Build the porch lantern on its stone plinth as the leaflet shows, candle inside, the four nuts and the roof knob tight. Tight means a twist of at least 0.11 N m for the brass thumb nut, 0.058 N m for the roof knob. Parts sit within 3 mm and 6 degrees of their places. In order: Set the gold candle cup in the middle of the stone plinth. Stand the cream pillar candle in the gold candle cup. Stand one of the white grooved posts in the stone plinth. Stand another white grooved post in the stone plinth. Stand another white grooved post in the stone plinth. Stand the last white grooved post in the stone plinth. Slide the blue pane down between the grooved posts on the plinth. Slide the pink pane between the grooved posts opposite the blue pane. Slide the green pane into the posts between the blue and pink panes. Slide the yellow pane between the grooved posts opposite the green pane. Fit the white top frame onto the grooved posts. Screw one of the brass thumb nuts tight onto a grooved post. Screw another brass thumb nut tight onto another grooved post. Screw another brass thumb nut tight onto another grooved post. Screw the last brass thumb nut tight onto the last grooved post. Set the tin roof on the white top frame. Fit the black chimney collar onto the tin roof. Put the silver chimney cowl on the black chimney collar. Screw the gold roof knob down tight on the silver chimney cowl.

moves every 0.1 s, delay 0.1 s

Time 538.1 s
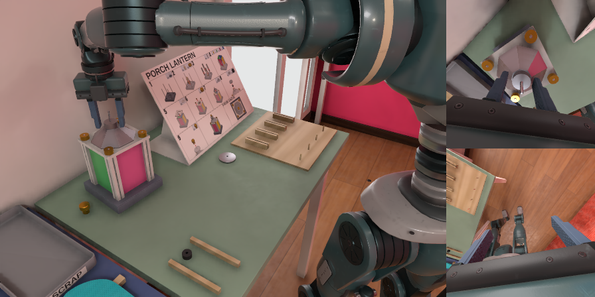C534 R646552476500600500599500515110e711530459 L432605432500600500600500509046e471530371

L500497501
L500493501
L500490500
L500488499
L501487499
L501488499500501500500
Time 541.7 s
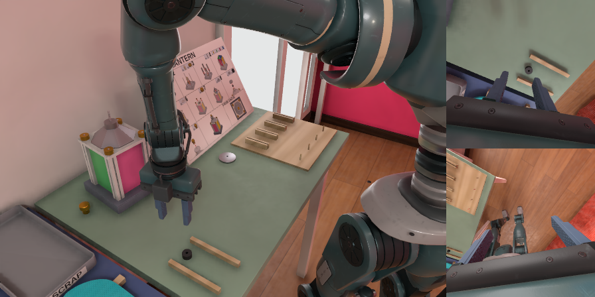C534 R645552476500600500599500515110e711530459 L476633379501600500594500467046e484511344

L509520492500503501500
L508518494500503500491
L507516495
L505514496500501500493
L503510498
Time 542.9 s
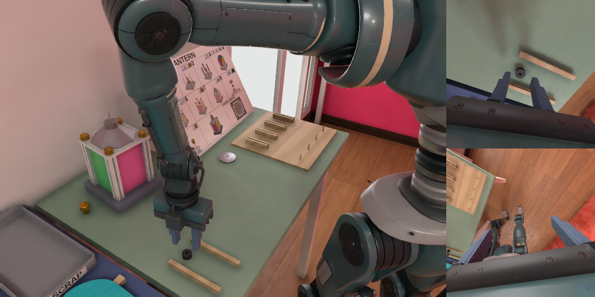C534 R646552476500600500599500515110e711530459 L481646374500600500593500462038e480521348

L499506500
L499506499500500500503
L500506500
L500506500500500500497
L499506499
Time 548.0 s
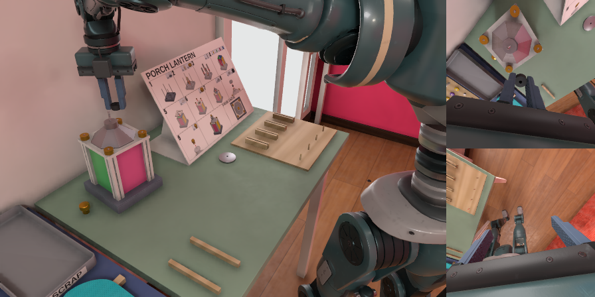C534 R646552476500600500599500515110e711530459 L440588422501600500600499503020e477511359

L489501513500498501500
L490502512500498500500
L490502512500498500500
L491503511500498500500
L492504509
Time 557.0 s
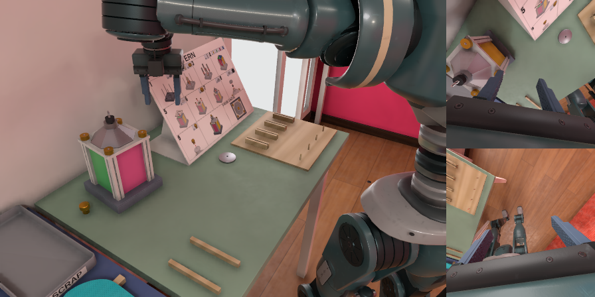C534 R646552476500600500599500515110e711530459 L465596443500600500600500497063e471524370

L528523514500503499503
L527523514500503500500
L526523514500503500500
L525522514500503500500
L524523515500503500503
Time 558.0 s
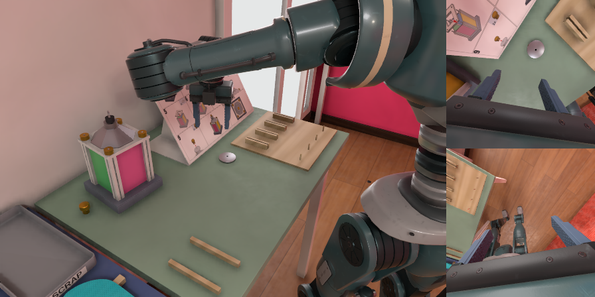C534 R645552476500600500599500515110e711530459 L494623460500600499599500485072e472555389

L516528512500503500505
L512526509
L508523507500502500500
L506520505501502500497
L504518504
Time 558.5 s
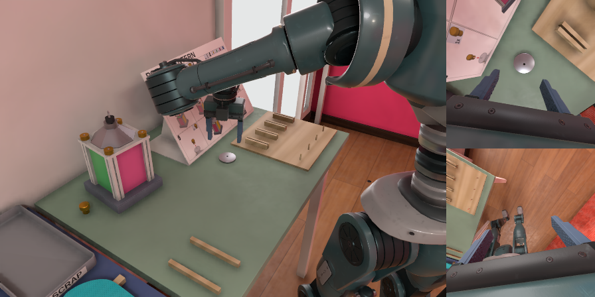C534 R646552476500600500599500515110e711530459 L502638466500600499598500480077e478567397

L503517503
L502515502500501500500
L502511501
L501507500
hold
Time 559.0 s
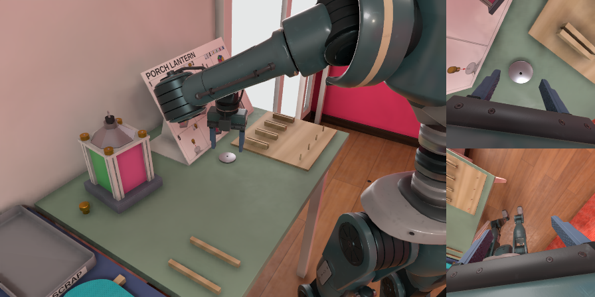C534 R646552476500600500599500515110e711530459 L504647468500600500598500478074e480571399

L500501500
hold
hold
L500502500500500500503
L500504500
L500505500500500500497
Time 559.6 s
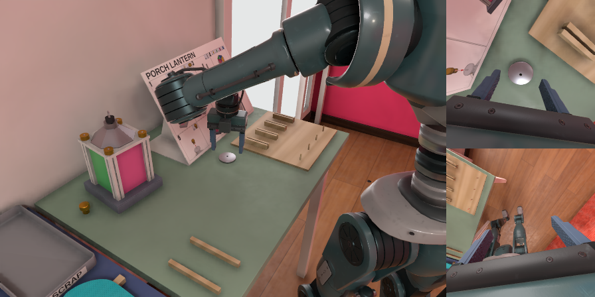C534 R646552476500600500599500515110e711530459 L504648468500600500598500479074e481571399

L501506500500500500493
L501507500
L500506500500500500492
L499505500
L500505500
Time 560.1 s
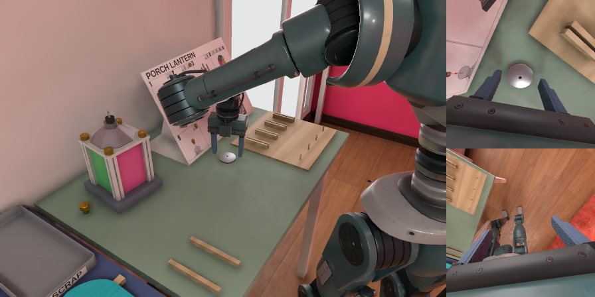C534 R646552476500600500599500515110e711530459 L504651468500600500598500479069e481573400

L500505500
L500504500
L500504500
L500504500500500500497
L500503500
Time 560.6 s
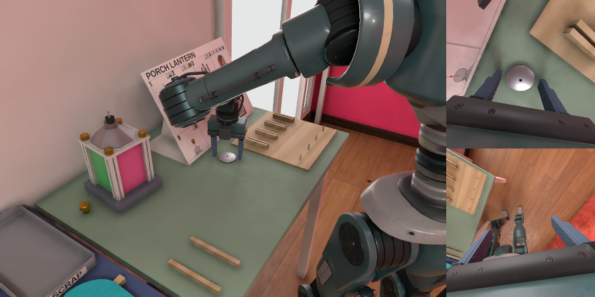C534 R646552476500600500599500515110e711530459 L504654468500600500598500479069e482574400

L500503500
hold
L500501500
hold
hold
hold
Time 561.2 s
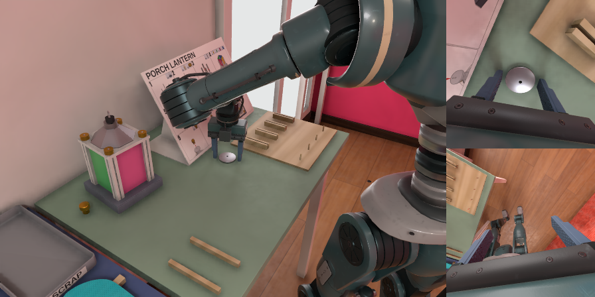C534 R646552476500600500599500515110e711530459 L504655468500600500598500478066e483575400

L499500500500500500479
hold
hold
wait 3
L500499499
L500497499
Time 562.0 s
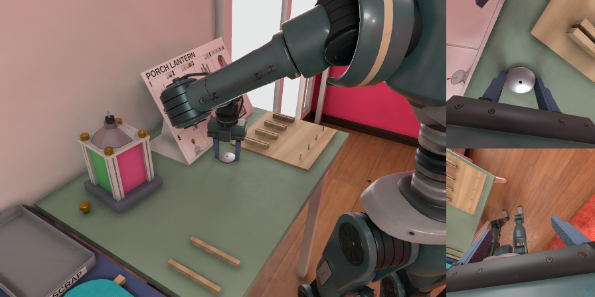C534 R646552476500600500599500515110e711530459 L504655468500600500598500478053e483575400

L500495499
L500494500
L500494500
L500494500
L500493500
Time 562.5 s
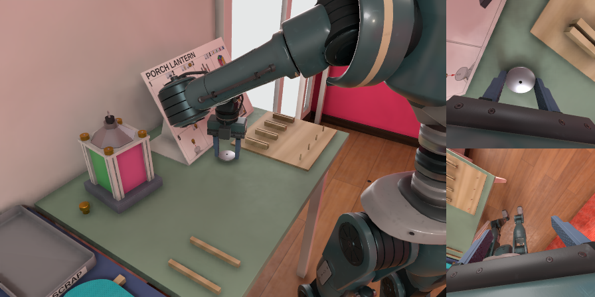C534 R646552476500600500599500515110e711530459 L503653467500600500598500478053e482573400

L500493499
L500495499
L499497499
hold
hold
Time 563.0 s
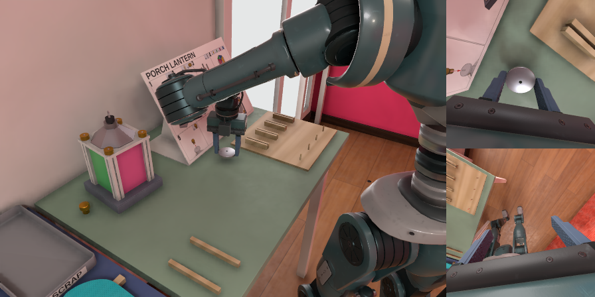C534 R646552476500600500599500515110e711530459 L503650467500600500598500479053e481572399

hold
L499493499
L498485497500499500500
L495478495500498500500
L493474493
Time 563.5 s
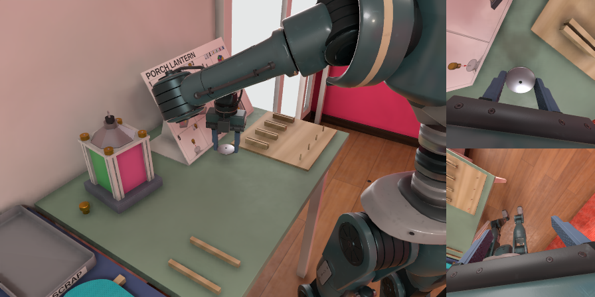C534 R646552476500600500599500515110e711530459 L502645466500600500598500479053e479570398

L492472492500498500500
L492472491
L491471490499498500500
L491472490499498500500
L489473490500498500500
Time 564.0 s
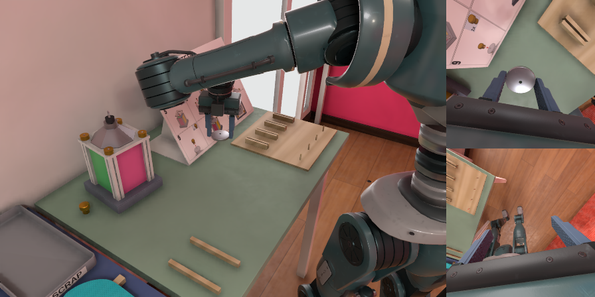C534 R646552476500600500599500515110e711530459 L498630461500600500599500483053e474560392

L487472489500498500500
L486472488500497500500
L483471488500497500500
L481472487500497499500
L479473486499497499500
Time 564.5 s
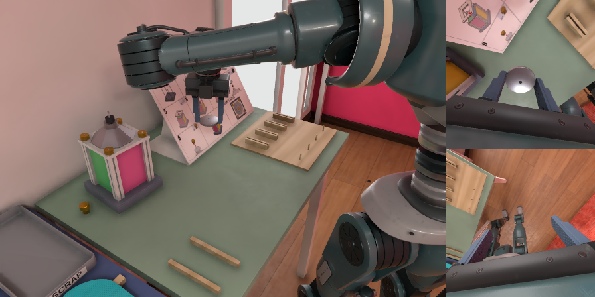C534 R646552476500600500599500515110e711530459 L490614455500600500599500488053e470547384

L478474485499497500500
L478475486500497500500
L477477486500497500500
L476479486500497500500
L474481486500497500500
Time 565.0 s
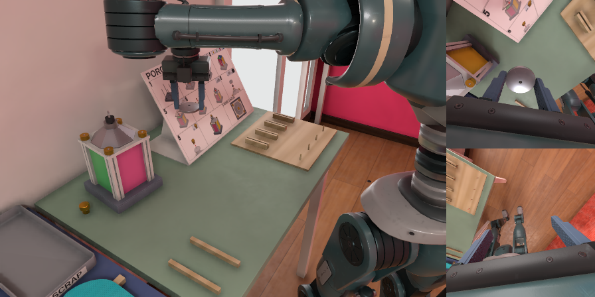C534 R646552476500600500599500515110e711530459 L477600447500600500600500494053e470531374

L472483487500497500500
L469484488500497501500
L466486487500497501500
L463488486500497500500
L461489487500497500500
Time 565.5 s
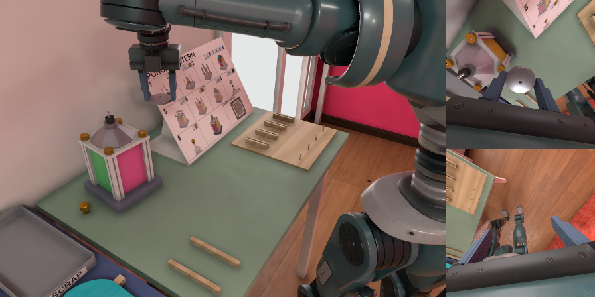C534 R646552476500600500599500515110e711530459 L460591439500600500600500499053e473520367

L464492488499497500500
L468494490499497501500
L473497492500498501500
L477498495500498500500
L481500496
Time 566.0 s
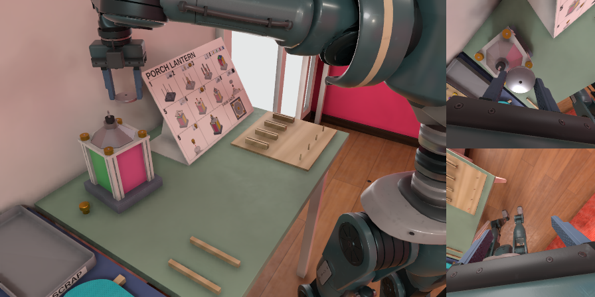C534 R646552476500600500599500515110e711530459 L442587434500600500600500504053e473518366

L484501497500499500500
L486503497500498501500
L488504497
L489506498500499500500
L492507500500499500500
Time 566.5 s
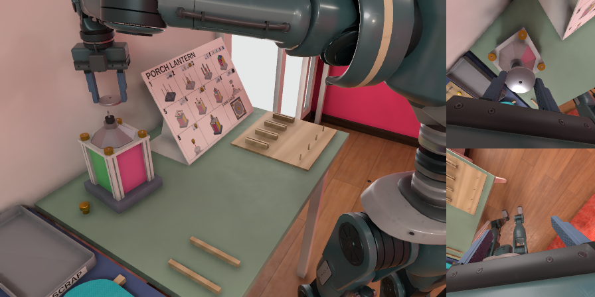C534 R646552476500600500599500515110e711530459 L434589432500600500600500507053e472521368

L495507500
L497504500
L499502500
hold
hold
hold
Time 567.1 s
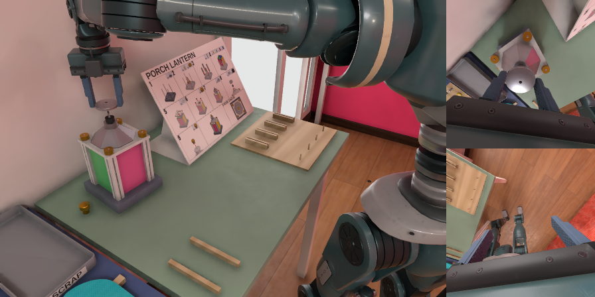C534 R645552476500600500599500515110e711530459 L432591432500600500600500508053e472523370

L501501500
L500502500
L500502500
L500503500
L500503501
L500503501
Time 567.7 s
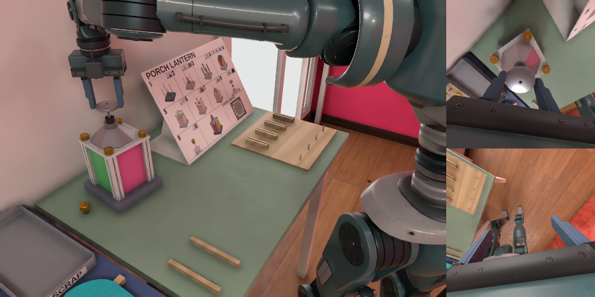C534 R645552476500600500599500515110e711530459 L432593432500600500600500508053e471523370

L500503500
L500503500
L500502501
hold
L500500500
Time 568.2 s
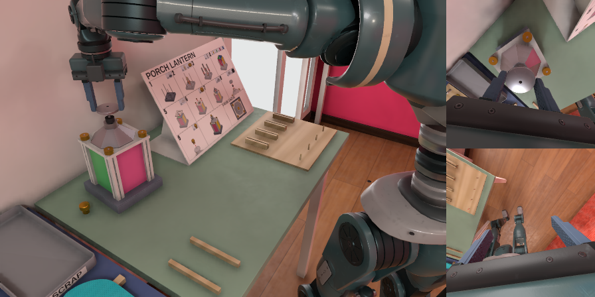C534 R646552476500600500599500515110e711530459 L432594432500600500600500508053e471524370

hold
hold
L499500499
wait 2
L500500500
L500501500
hold
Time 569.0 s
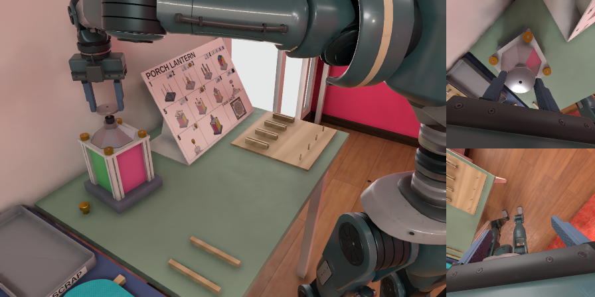C534 R646552476500600500599500515110e711530459 L432594432500600500600500508053e471524370

L500501500
L500501500
L500501500
L500501500
L500502500
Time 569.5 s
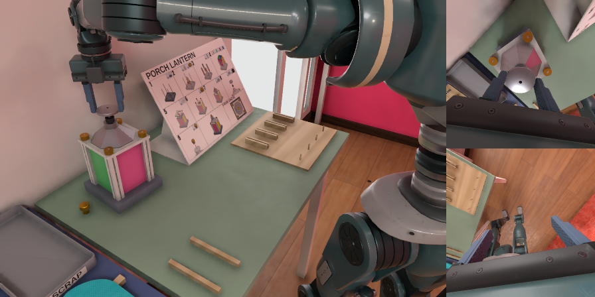C534 R646552476500600500599500515110e711530459 L432595432500600500600500508053e471524370

hold
L500501500
hold
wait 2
L500501501
L500502501
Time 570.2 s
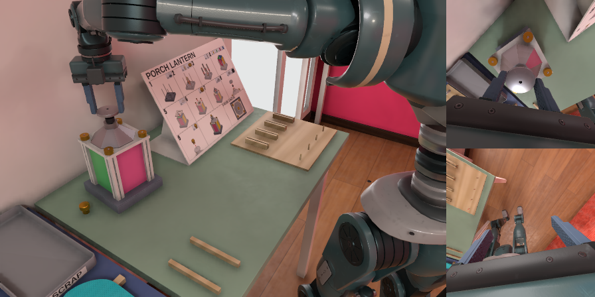C534 R645552476500600500599500515110e711530459 L432596432500600500600500508053e471524370

L500503501
L500504500
L500504500
L500504500
L500503500
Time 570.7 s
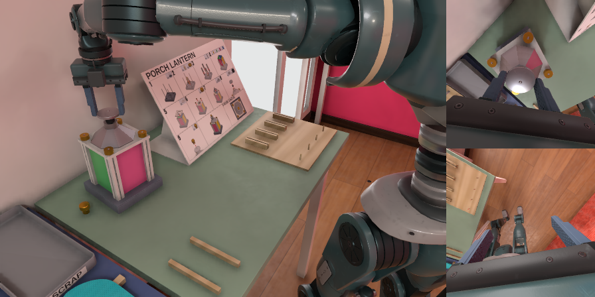C534 R645552476500600500599500515110e711530459 L432598432500600500600500508053e471525371

L500502500
L500502500
L500502500
L500502500
L500502499
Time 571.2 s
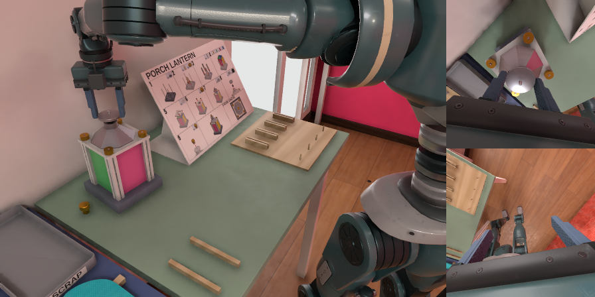C534 R646552476500600500599500515110e711530459 L432599432500600500600500508053e471526371

hold
hold
L500502500
hold
hold
L500502500500500500515
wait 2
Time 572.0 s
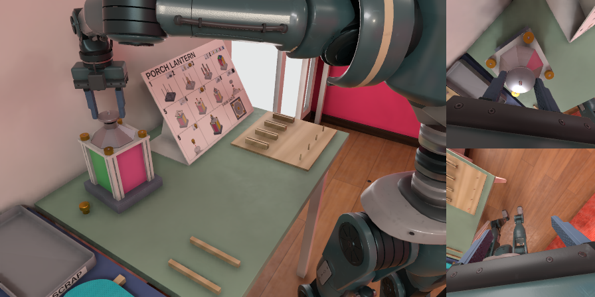C534 R646552476500600500599500515110e711530459 L432599432500600500600500508055e471526371

hold
L500495500
L499487500
L499481500
L499479499
